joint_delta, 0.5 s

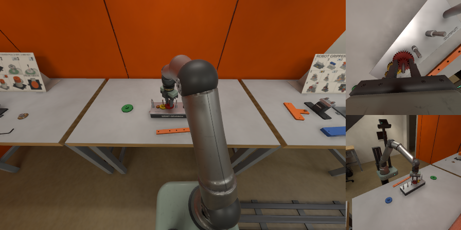R joints -23 32 -9 88 6 60 58, 580 163 86, 0 0 -100, -71 -70 0, 30. Torso joints 466. Camera 11 149 615, 66 -1 -75, -2 -100 0

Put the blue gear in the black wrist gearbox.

R500498500498500504500522
